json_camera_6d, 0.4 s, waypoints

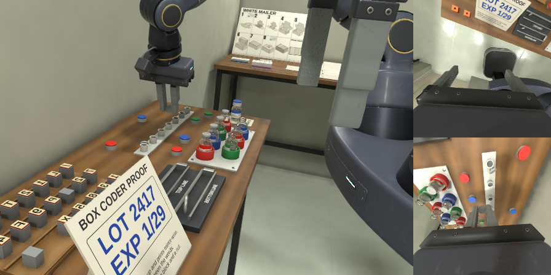R -87 -73 828, 0 78 63, -95 -19 24, 18. L 102 -42 308, -8 92 38, 4 -38 92, 110. Camera 353, 9 -92 -38
{"right": {"position": [-0.087, -0.073, 0.828], "rotation": [-0.305, 0.598, -0.741, -0.952, -0.194, 0.236], "gripper": 0.018}, "left": {"position": [0.102, -0.042, 0.308], "rotation": [-0.996, -0.093, 0.005, 0.041, -0.382, 0.923], "gripper": 0.110}}

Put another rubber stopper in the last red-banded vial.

{"right": {"position": [0.006, -0.067, 0.835], "rotation": [-0.275, 0.199, -0.941, -0.952, -0.192, 0.238], "gripper": 0.015}, "left": {"position": [0.102, -0.043, 0.308], "rotation": [-0.996, -0.095, 0.005, 0.041, -0.381, 0.924], "gripper": 0.110}}
